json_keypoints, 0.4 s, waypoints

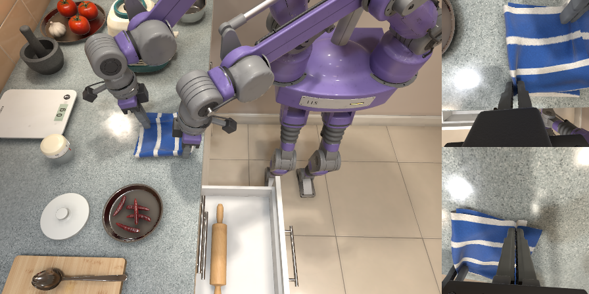R 231 -578 450, -2 10 -99, -99 -17 0, 2. L 320 -462 449, -4 -23 -97, -100 -7 5, 7. Camera 679 -350 1090, -51 -3 -86, -3 100 -2
{"right": {"points": [233.3, -590.0, 569.2, 242.2, -576.2, 449.8, 220.7, -580.0, 449.8]}, "left": {"points": [323.9, -434.1, 565.4, 306.2, -463.0, 449.5, 333.1, -461.0, 448.1]}}

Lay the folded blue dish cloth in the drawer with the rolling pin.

{"right": {"points": [228.4, -587.1, 576.4, 237.0, -573.9, 457.0, 217.2, -576.5, 456.9]}, "left": {"points": [324.1, -434.9, 561.0, 306.1, -463.4, 444.9, 333.8, -461.3, 443.5]}}
